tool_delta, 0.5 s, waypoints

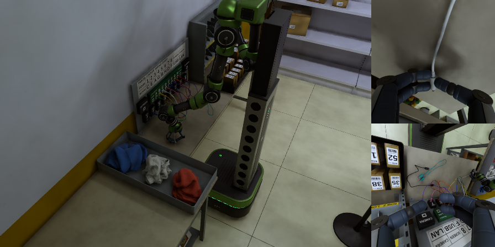R 280 1123 2047, -31 88 -35, -21 -43 -88, 22, tips 0 -20 130, 12 18 131, -12 19 130. L -58 1482 1465, -2 98 -18, 100 4 8, 4, tips 0 10 127, 12 -11 130, -12 -10 130. Base. Camera 1490, 1 67 74, 100 -1 0

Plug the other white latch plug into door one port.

R500500500500500500499t500500500i500500500m500500500 L501483456517509515496t500496498i500506497m500505497 B500500500
